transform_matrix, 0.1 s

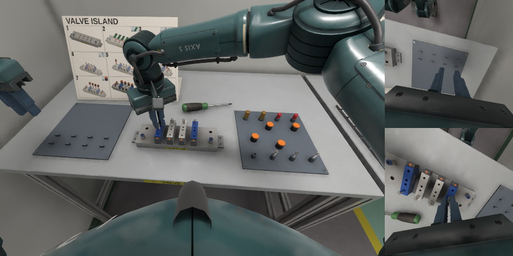R 446 101 78, -1 1 -100, -56 83 1, 8. L 415 410 155, 0 0 -100, 7 100 0, 24. Base. Head 0 48. Camera 108 0 429, 67 0 -74, 0 -100 0
right matrix: -0.831 -0.556 -0.008 0.446 -0.556 0.831 0.008 0.101 0.002 0.011 -1.000 0.078; gripper: 0.008
left matrix: -0.997 0.072 0.003 0.415 0.072 0.997 -0.003 0.410 -0.003 -0.003 -1.000 0.155; gripper: 0.024
base: 0.000 0.000 0.000
head: 0.000 0.838

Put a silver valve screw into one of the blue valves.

right matrix: -0.831 -0.556 -0.008 0.446 -0.556 0.831 0.008 0.102 0.002 0.011 -1.000 0.072; gripper: 0.000
